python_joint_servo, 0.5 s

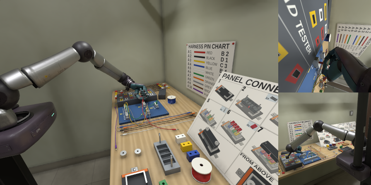R joints -36 73 17 56 -81 80 62, 612 272 57, 1 -79 -62, 100 0 1, 0, tips 17 40 106, 20 51 107, 7 45 64, -10 42 57, -22 41 52. Torso joints 663. Base. Camera 482 -495 405, 13 93 -35, 98 -18 -12
arm.servo_j([-0.635, 1.271, 0.292, 0.974, -1.412, 1.401, 1.082])
arm.gripper.move(0.000)
arm.move_thumb(0.017, 0.040, 0.106)
arm.move_index(0.020, 0.051, 0.107)
arm.move_middle(0.007, 0.045, 0.064)
arm.move_ring(-0.010, 0.042, 0.057)
arm.move_little(-0.022, 0.041, 0.052)
torso.move(0.663)
base.move(0.000, 0.000, 0.000)

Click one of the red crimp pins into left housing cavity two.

arm.servo_j([-0.637, 1.291, 0.289, 0.960, -1.410, 1.395, 1.076])
arm.move_thumb(0.020, 0.053, 0.098)
arm.move_index(0.022, 0.039, 0.099)
arm.move_middle(0.007, 0.045, 0.065)
arm.move_ring(-0.010, 0.043, 0.058)
arm.move_little(-0.022, 0.041, 0.053)
torso.move(0.662)
